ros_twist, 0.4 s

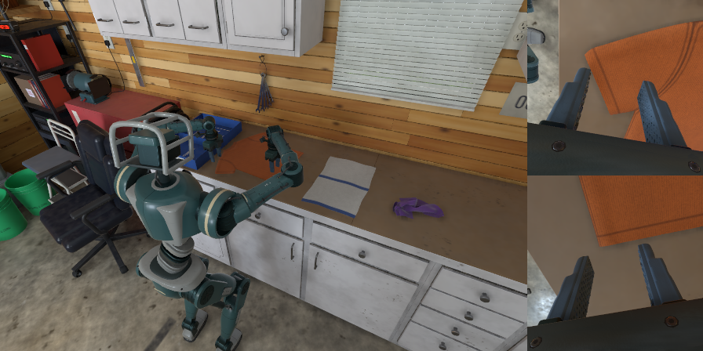R 548 -189 90, 0 0 -100, 100 -9 -1, 44. L 500 148 91, 1 -2 -100, 100 -8 1, 46. Base. Camera -501 -713 984, 68 38 -63, 46 -89 -5

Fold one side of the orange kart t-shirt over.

right_twist: {linear: {x: -0.003, y: 0.028, z: -0.077}, angular: {x: 0.02, y: 0.01, z: -0.04}}
right_gripper: {position: 0.040}
left_twist: {linear: {x: -0.004, y: -0.028, z: -0.076}, angular: {x: 0.01, y: 0.01, z: -0.03}}
left_gripper: {position: 0.044}
cmd_vel: {linear: {x: 0.000, y: 0.000}, angular: {z: 0.000}}
